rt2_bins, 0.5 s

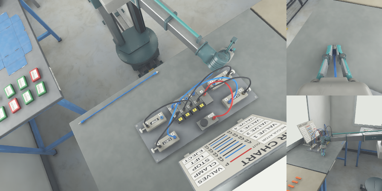R 805 319 24, -28 74 -61, 94 35 0, 12. Base. Camera 1158 -244 1066, -36 1 -93, 51 84 -19

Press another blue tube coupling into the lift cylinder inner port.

0 105 101 147 97 87 143 255 128 128 128
